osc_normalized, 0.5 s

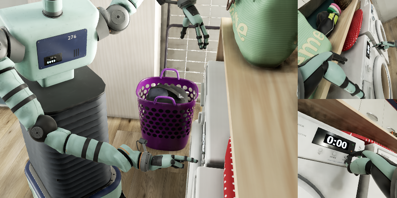R 646 161 712, 44 75 -50, 70 6 71, 0, tips 28 65 79, 24 92 102, 4 34 54. L 450 337 1036, 0 0 -100, -100 0 0, 81, tips 13 10 103, 18 -89 104, 3 -90 105. Camera 1178 -382 1491, -66 49 -56, 59 81 0

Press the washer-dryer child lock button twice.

[-0.123, -0.121, 0.023, 0.000, 0.000, 0.001, 1.00, 0.000, 0.000, 0.000, 0.000, 0.000, 0.000, 0.000, 0.000, 0.000, -0.001, -0.001, 0.001, 0.000, 0.000, 0.001, -1.00, 0.000, 0.000, 0.000, 0.000, 0.000, 0.000, 0.000, 0.000, 0.000]
